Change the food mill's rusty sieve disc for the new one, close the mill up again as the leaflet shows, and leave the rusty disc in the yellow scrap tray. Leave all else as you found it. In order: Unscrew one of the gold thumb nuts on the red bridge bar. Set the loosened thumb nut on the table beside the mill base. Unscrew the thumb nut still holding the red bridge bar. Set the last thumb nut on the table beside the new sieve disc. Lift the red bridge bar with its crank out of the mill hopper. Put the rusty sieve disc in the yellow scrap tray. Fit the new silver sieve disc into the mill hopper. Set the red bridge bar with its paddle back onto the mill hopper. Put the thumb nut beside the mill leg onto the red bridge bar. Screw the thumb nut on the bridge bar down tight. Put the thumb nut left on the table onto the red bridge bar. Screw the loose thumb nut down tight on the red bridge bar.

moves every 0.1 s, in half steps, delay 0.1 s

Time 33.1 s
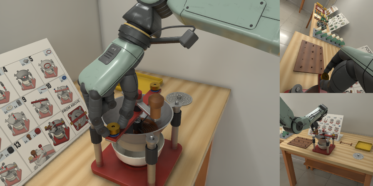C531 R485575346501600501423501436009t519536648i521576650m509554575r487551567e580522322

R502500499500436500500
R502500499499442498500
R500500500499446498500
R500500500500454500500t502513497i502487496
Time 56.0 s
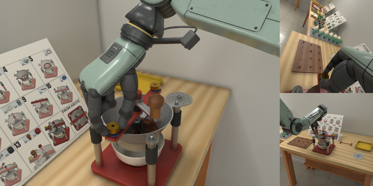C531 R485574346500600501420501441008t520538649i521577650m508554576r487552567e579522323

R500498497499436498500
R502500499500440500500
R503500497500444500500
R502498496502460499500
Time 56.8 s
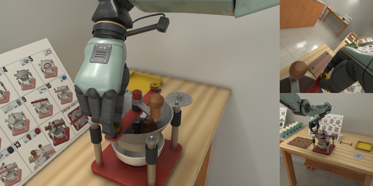C531 R485574346500600500477500403009t520537649i521576650m508554576r487552567e560501333

hold
Rt501508498i501493498
R503500497499504498500t499500500i500500501
R503500497500506500500t500499500i500501500
R502500499502512499500
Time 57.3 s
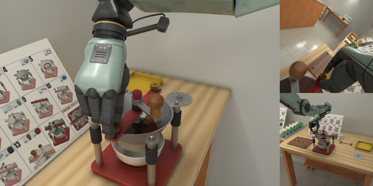C531 R485574346500600500476500403010t519536649i521576650m508554576r487552567e560501334

R500502500502526499500t501500499i500501499
R500502500500540500500t501500500i499502500
R500502500500552500500t501496500i499505500m500500501r500500501
R500500500500560500500t501494500i499505500m500501504r500498505
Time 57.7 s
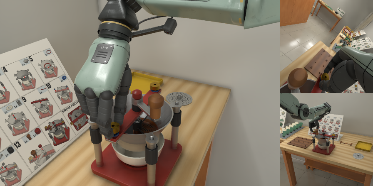C531 R485574346501600500458500409013t519534649i521578650m508554576r487552567e566508331

R500500500501566502500t501495499i500503500m500498508r500497508
R501500502501572502500t500498499i500501500m500496507r500497508
R502500499501576502500t500501500m500499507r500499506
R500500500501574502500m500500506r500500504
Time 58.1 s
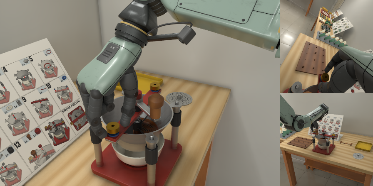C531 R486574346501600500420501440019t520529648i520583650m508552583r487549575e579521323

R500500500501570502500m500502504r500500503
R500500500500566500500m500500503
R500500500500564500500
R498500501503564500500
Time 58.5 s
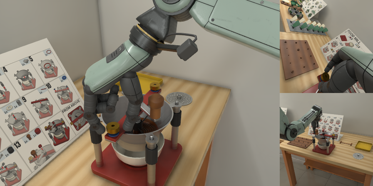C531 R486574346501600499400501490018t520530649i520583650m508553589r487548579e589530313

R500502500503562500500
R500500500503562500500
R498500501503562500500
R498500501502560499500
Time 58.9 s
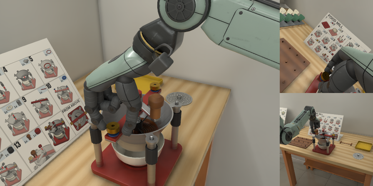C531 R486574346501600499407501538018t520530649i520583650m508552589r487548580e593532307

R498500501502560499500
R498500501502562499500
R500500500502566499500
R499500498502568499500
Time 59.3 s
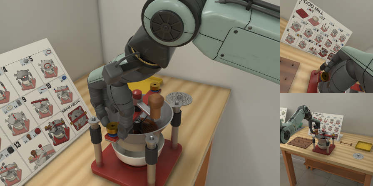C531 R486574346500600498435502576018t520530649i520583650m508552589r487548580e590532303

R499500498503570497500
R497498500503572497500
R497498500502574499500
R498498501500578497500
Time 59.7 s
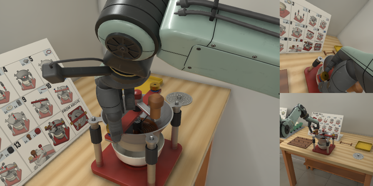C531 R486575345499600499483501599018t520530649i520583650m508552589r487548580e580527301

R500498500500576497500
R500496500500564497500
R501496502500544497500
R500496503500520497500
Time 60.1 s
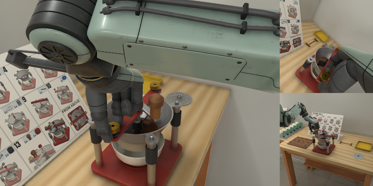C531 R485575345499600499537501593018t520530649i520583650m508552589r487548580e564516302

hold
hold
R502500499500500500500
hold
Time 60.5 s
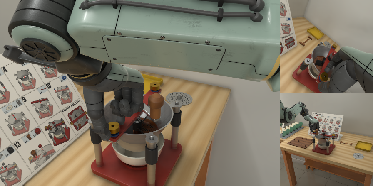C531 R486574346500600499546501589018t520530649i520583650m508552589r487548580e560513303

hold
Rt499504500i500497500
R500500500t499505500i500495500
R500500500500498500500t500505500
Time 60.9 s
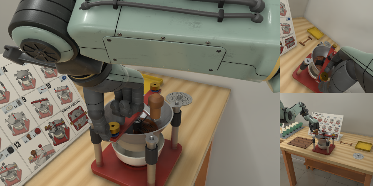C531 R486574345500600499546501589016t519532649i520581650m508552589r487548580e560513303

Rt500505500i500495500
R500500500500496500500t500505500i500495500
R498500501500490500500t500502499i500497499
R500500500500474500500t501508497i501492497m500500498r500500498
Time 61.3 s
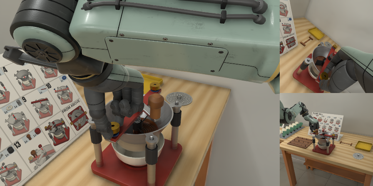C531 R485574345500600499543501590010t519536649i520578651m508552589r487548580e561513303

R500500500500458500500t501513496i502486496m500499496r500500496
R500498500500440500500t501514496i502485496
R500498500500426503500m500500496r500500496
R500498500500424503500t500514496m500500496r500500497
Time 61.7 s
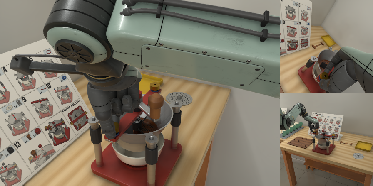C531 R485574346501600499507501600007t520537648i521576650m508551586r487548576e570521301

R502498499500426500500m500500496r500500497
R500500497500428500500m500500496r500501497
R500500500500430503500
R502498499498432504500m500500496r500501497
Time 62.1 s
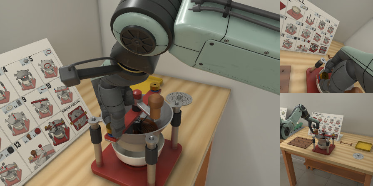C531 R486574346502600500452501588007t520538648i521576650m509552581r487549572e585529302

R502498499498436501500
R502500499498438501500i502485495m500501497r500501497
R500500497498440501500
R502498499498440501500
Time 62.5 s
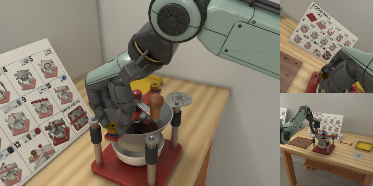C531 R486574346501600500416501554007t520538648i521577650m509552577r487550569e593532304

R502498499497440500500t501513497m500502499r500502499
R502498499497440500500
R500500497497438500500
R500500497499436498500
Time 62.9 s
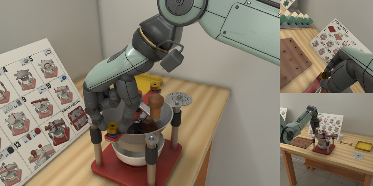C531 R486574346501600500401501511008t519538648i521577650m509554576r487552567e593532309

R502500496499434498500
R502500496497432500500
R502500499498428501500
R502500499500426500500t504513496
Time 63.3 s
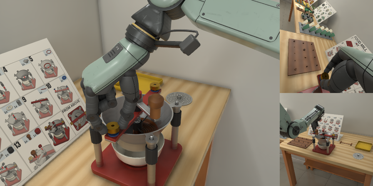C531 R485574346501600500408501460008t518538648i521576650m509554576r487552567e586527317

R502498499499426498500
R502498499499428498500
R503500497499432498500
R503500497499440498500
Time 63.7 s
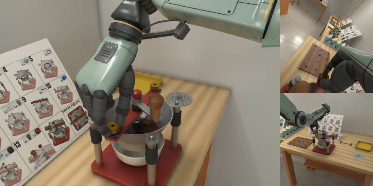C531 R485574346500600501444500417009t519537648i521576650m509554576r487552567e573516327

R503498497500446500500
R503498497502462499500
R503498497502484499500
hold
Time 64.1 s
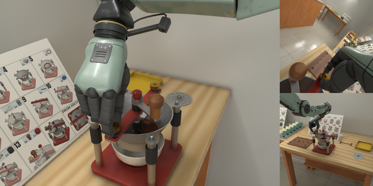C531 R485574346500600500475500403009t519537648i521575649m509554576r487552567e561502333

hold
R503500497t502511498i501491498
Rt501503499i501497499
R502500499499506498500t501500500i500501500
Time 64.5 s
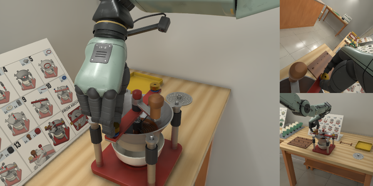C531 R485574346500600500476500403010t519536649i521575650m509554576r487552567e560502333

R502500499500512500500t501500500
R502500499502526499500t501500500i500501500
R502500499502542499500t501500500i500501500
R500500500500554500500t501498499i499504500
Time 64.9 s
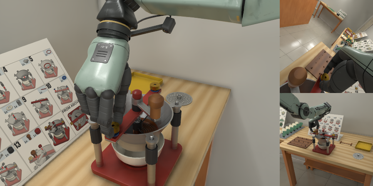C531 R485574346501600500462500407013t518534649i521577649m509554576r487552567e563505332

R500502500501562502500t501497499
R501502502501570502500i499502500
R501502502500574500500m500499503r500499503
R498500501500576500500i500501500m500499507r500498506
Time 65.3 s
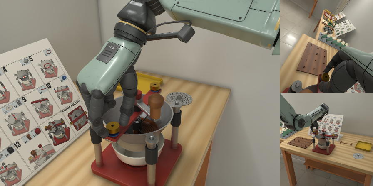C531 R486574346501600500423501436017t519531648i520580650m509554576r487552567e576519325

R498500501501574502500r500499506
R500500500501572502500i500502501r500499507
R500500500503568500500m499500503r500499506
R498498501503566500500r500498505
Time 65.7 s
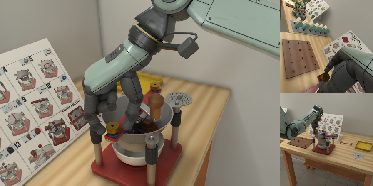C531 R486574346501600499401501486018t519531648i520582650m509553582r487550575e588528315

R498498501501564502500m500500503
R500500500501562502500m500500503
R500500500503562500500r500500501
R498498501503562500500m500500503
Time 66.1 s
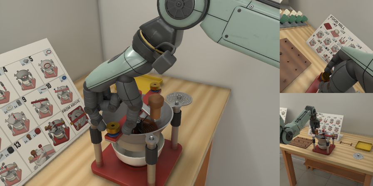C531 R486574346501600498406502533018t519531648i520583651m508553586r487548579e593532308

R498496501503562500500
R498498501503562500500m500500502
R498498501503562500500m500500502
R498498501503566500500t500500501
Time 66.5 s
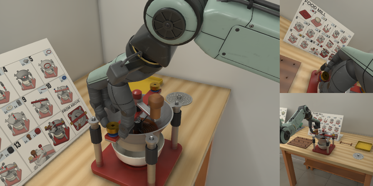C531 R486574346501600498431502572018t519531648i520583651m508553589r487549580e592532303

R498498501502568499500
R497498500502572499500
R497496500502574499500
R498496501502576499500
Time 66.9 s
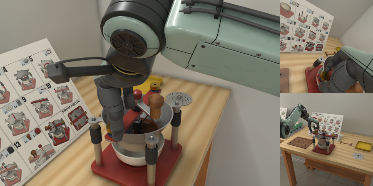C531 R486574345500600498477502597018t519530649i520583651m508553590r487549580e582528301

R498498501502580499500
R498498501502574499500
R498496501502562499500
R498496501502542499500
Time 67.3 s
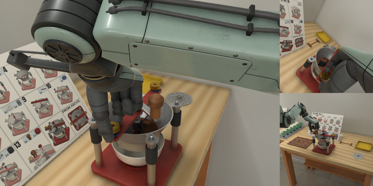C531 R486575345499600499533501594018t519531649i520583651m508553590r487549580e567518302

R501496502502518499500
hold
hold
hold
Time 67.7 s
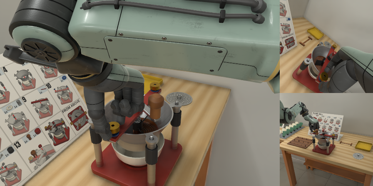C531 R486574345500600500545501589018t519531649i520583651m508553590r487549580e561513303

Rt500504500i500494500
Rt500506500i500493500
Ri500493500
R500500500500498500500t500505500i500497500
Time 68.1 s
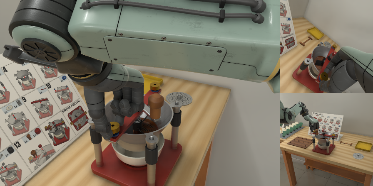C531 R486574346500600500545501589012t519534649i520578651m508553590r487549580e560513303

R500500500500494500500t501503499i501494498m500500499
R500500500500490500500t501509497i502488496m500500497r500500497
R500500500500476500500t502514496i503483495m500499496r500500496
R497500500500458500500t501515496i503483495m500500496
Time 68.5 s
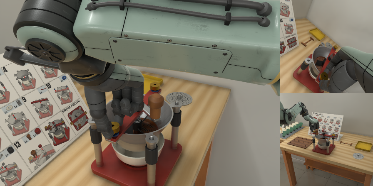C531 R486574346500600499539501592010t520536649i521576650m508553588r487549578e562514302

R499498498498440501500m500500496r500500497
R500500500498428501500i502484495m500500496r500500497
R500500500501424502500m500500496r500500497
R500500497501424502500m500500496r500501497
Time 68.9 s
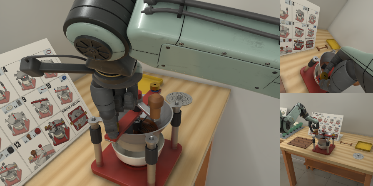C531 R486574346501600499492501600008t520536649i521576650m508553583r487549574e574524301

R500500497498426501500m500500496r500501497
R500500497498430501500
R500500497500432503500i503483495m500500497r500501497
R500500497498436501500
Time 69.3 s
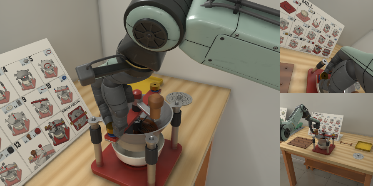C531 R486574346501600500441501580008t520537648i521576650m508553579r487550571e587531302

R499500496498440501500m500501498r500501498
R499500496498440501500
R500500497498438501500r500501499
R500500497497438500500
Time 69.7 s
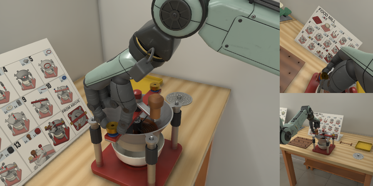C531 R486574346501600501410501544009t519537648i521576650m508554576r487551568e593532305

R502500496497440500500
R502500496497438500500
R502500496497436500500
R502500496497434500500
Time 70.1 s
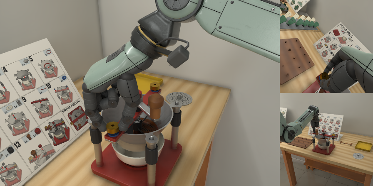C531 R485574346501600501400501498008t519537648i521576650m508554576r487551568e591531311

R500500497497432500500
R502500499497428500500
R502500499499426498500
R502500499499426498500
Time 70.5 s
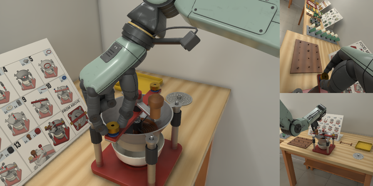C531 R485574346500600501415500447009t518537648i521576650m508554576r487551568e583525320

R502500499499430498500
R503500500499436498500
R503500500500440500500
R502500499500446500500
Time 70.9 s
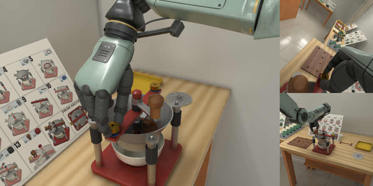C531 R485574346500600500453500412009t518537648i521575650m508554576r487551568e569512329

R502500499500460497500
R502500499500482497500t503514496
R503500500500496500500
R503500500
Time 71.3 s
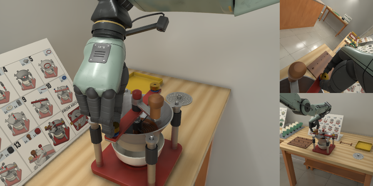C531 R485574346500600500476500403009t519536649i521575650m508554576r487551568e559500334

hold
Rt502508498i501491498
Rt500501500i500499500
R502500499502504499500t500499500i500501500
R502500499502508499500
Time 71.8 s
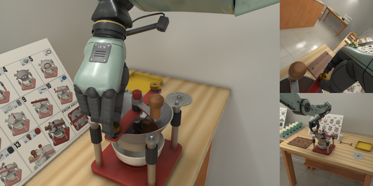C531 R485574346500600500476500403010t519536649i521576651m508554576r487551568e559500334

R502502499500516500500t500499500i500501500
R500500500500532500500i500501500
R500500500500546500500t501496500i500505500
R500500500501556502500t501495499i499505499m500498504r500498505
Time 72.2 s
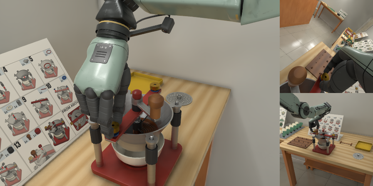C531 R485574346501600500463501407013t518534649i521577651m508554576r487551568e564506332

R500500500501562502500m500498509r500497508
R500500500500566500500t501499500m499499510r500497508
R500500500498572501500r500499506
R500500500501574502500m500501504r500500504
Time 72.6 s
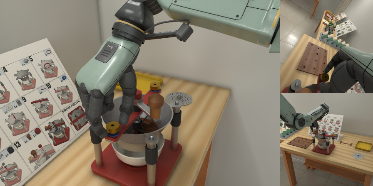C531 R485574346502600500425501434019t519529648i520582650m508552584r487548575e577519324

R500500500501572502500m500500503
R500500500501568502500m500500503r500500502
R500500500501566502500
R499500498503564500500m500501501
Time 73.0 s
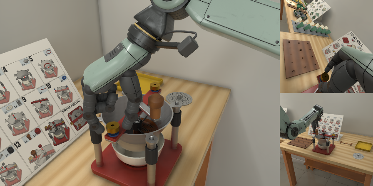C531 R486574346501600499401501483018t519530649i520583650m508552589r487548579e588529315

R500502500502562499500
R498500501502562499500
R500500500503560500500
R499500498503560500500
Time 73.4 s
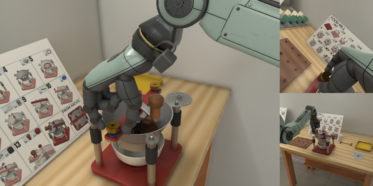C531 R486574346501600498405502532019t519530649i520583650m508552589r487548580e593532308

R499500498502560499500
R498500501502560499500
R498502501502562499500
R499500498502566499500
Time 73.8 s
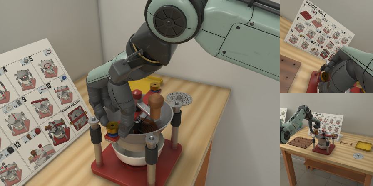C531 R486574346500600498430501571019t519530649i520583650m508552589r487548580e591532303

R499500498502568499500
R500500500502570499500
R498500501500574497500
R497500500500576497500
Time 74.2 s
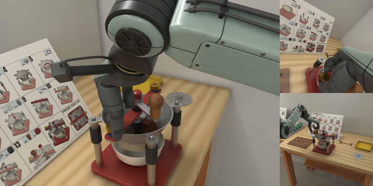C531 R486574346499600499475501597019t519530649i520583650m508552589r487548580e582528301

R497498500502578496500
R500498500499570496500
R500496500500558497500
R500498500500536497500
